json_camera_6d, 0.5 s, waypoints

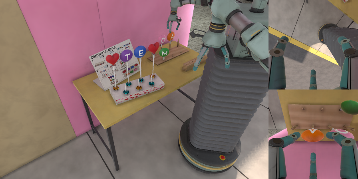R 368 -589 1765, 4 75 66, -100 9 -4, 82, tips 0 -49 147, 42 25 147, -42 25 146. L 336 -127 823, 4 75 66, -7 -66 75, 142, tips 0 82 146, 71 -41 147, -71 -41 147. Base. Camera 988, -4 -75 -66
{"right": {"position": [0.368, -0.589, 1.765], "rotation": [0.091, 0.656, -0.749, -0.995, 0.086, -0.045], "gripper": 0.082, "thumb": [0.000, -0.049, 0.147], "index": [0.042, 0.025, 0.147], "middle": [-0.042, 0.025, 0.146]}, "left": {"position": [0.336, -0.127, 0.823], "rotation": [-0.997, 0.074, -0.029, -0.071, -0.655, 0.752], "gripper": 0.142, "thumb": [0.000, 0.082, 0.146], "index": [0.071, -0.041, 0.147], "middle": [-0.071, -0.041, 0.147]}, "base": [0.000, 0.000, 0.000]}

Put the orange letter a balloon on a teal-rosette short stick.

{"right": {"position": [0.373, -0.541, 1.810], "rotation": [0.081, 0.655, -0.751, -0.996, 0.087, -0.032], "gripper": 0.083, "thumb": [0.000, -0.050, 0.147], "index": [0.043, 0.025, 0.147], "middle": [-0.042, 0.024, 0.146]}, "left": {"position": [0.336, -0.127, 0.823], "rotation": [-0.997, 0.075, -0.029, -0.071, -0.656, 0.752], "gripper": 0.142, "thumb": [0.000, 0.082, 0.147], "index": [0.071, -0.041, 0.147], "middle": [-0.071, -0.041, 0.147]}, "base": [0.000, 0.000, 0.000]}
